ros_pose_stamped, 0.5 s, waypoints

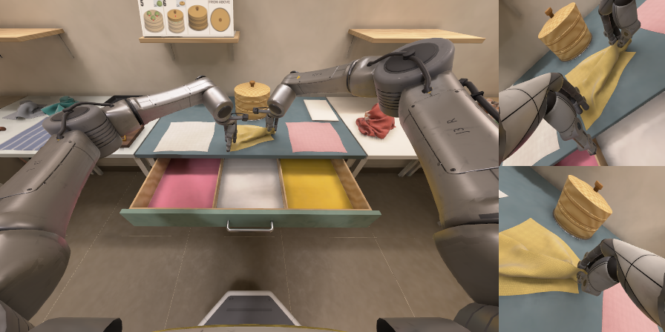R 813 -98 847, 3 0 -100, 100 -5 3, 0, tips 20 55 126, 26 67 137, 7 63 136, -11 62 131. L 731 77 846, -10 1 -100, -99 7 10, 56, tips 9 10 133, 25 -61 135, 6 -62 135, -11 -62 131. Base. Head 0 46. Camera 137 0 1304, 69 0 -72, 0 -100 0
right_pose: {position: {x: 0.8129, y: -0.0977, z: 0.8467}, orientation: {x: 0.726, y: 0.688, z: 0.012, w: 0.012}}
right_gripper: {position: 0.0000}
right_thumb: {thumb_x: 0.0200, thumb_y: 0.0549, thumb_z: 0.1264}
right_index: {index_x: 0.0262, index_y: 0.0667, index_z: 0.1366}
right_middle: {middle_x: 0.0066, middle_y: 0.0631, middle_z: 0.1360}
right_ring: {ring_x: -0.0111, ring_y: 0.0618, ring_z: 0.1312}
left_pose: {position: {x: 0.7309, y: 0.0768, z: 0.8459}, orientation: {x: 0.681, y: -0.731, z: -0.037, w: 0.033}}
left_gripper: {position: 0.0557}
left_thumb: {thumb_x: 0.0087, thumb_y: 0.0103, thumb_z: 0.1329}
left_index: {index_x: 0.0246, index_y: -0.0614, index_z: 0.1354}
left_middle: {middle_x: 0.0063, middle_y: -0.0618, middle_z: 0.1351}
left_ring: {ring_x: -0.0110, ring_y: -0.0619, ring_z: 0.1312}
base: {forward: 0.0000, left: 0.0000, turn_left: 0.000}
head: {pan: 0.000, tilt: 0.800}

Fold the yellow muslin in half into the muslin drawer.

right_pose: {position: {x: 0.8133, y: -0.0978, z: 0.8462}, orientation: {x: 0.729, y: 0.684, z: 0.012, w: 0.011}}
right_thumb: {thumb_x: 0.0215, thumb_y: 0.0622, thumb_z: 0.1222}
right_index: {index_x: 0.0251, index_y: 0.0613, index_z: 0.1352}
right_middle: {middle_x: 0.0064, middle_y: 0.0608, middle_z: 0.1350}
right_ring: {ring_x: -0.0111, ring_y: 0.0619, ring_z: 0.1312}
left_pose: {position: {x: 0.8107, y: 0.0730, z: 0.8488}, orientation: {x: 0.681, y: -0.732, z: -0.004, w: 0.001}}
left_thumb: {thumb_x: 0.0087, thumb_y: 0.0101, thumb_z: 0.1326}
left_index: {index_x: 0.0247, index_y: -0.0611, index_z: 0.1346}
base: {forward: -0.0001, left: 0.0000, turn_left: 0.000}
